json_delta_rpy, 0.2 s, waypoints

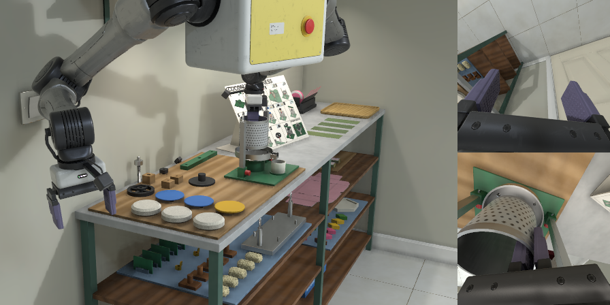R 455 -536 186, 1 0 -100, 71 -71 0, 6. L 56 447 228, -1 -9 -100, 30 95 -9, 94. Base. Camera -874 1055 668, 65 -71 -28, -74 -67 2

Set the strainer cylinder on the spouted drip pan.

{"right": {"position": {"x": -2.9, "y": -2.9, "z": -3.0}, "rotation": {"roll": 0.3, "pitch": 0.4, "yaw": 0.5}, "grip": 0.00}, "left": {"position": {"x": 0.3, "y": 0.1, "z": 0.0}}, "base": {"forward": -0.1, "left": -0.1, "turn_left": 0.0}}
